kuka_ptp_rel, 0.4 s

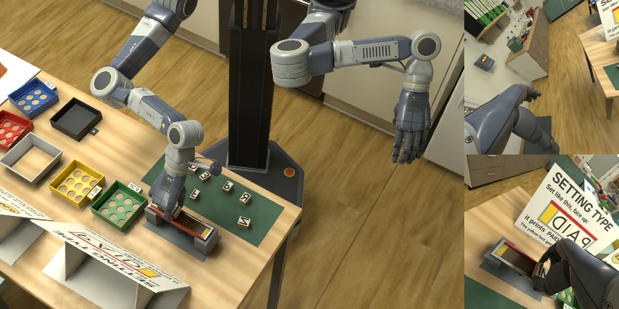R joints 26 65 -74 81 34 -91 71, 581 -134 102, -11 5 -99, 90 -42 -12, 14, tips 15 26 124, 16 66 125, 7 45 62, -10 43 56, -22 41 51. L joints -14 105 74 107 -71 -102 -89, 422 398 299, 0 0 -100, -100 0 0, 96, tips 15 12 123, 21 -106 124, 4 -106 125, -13 -107 122, -28 -104 102. Torso joints 629. Base. Camera 1327 100 1408, -59 -7 -81, -13 99 1

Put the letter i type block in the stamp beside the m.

R: PTP_REL {A1 0.89, A2 -1.20, A3 -1.33, A4 1.04, A5 -2.57, A6 1.30, A7 0.92}
R: GRIP(0.6)
L: PTP_REL {A1 -0.05, A2 -0.04, A3 0.01, A4 0.06, A5 0.03, A6 0.03, A7 -0.01}
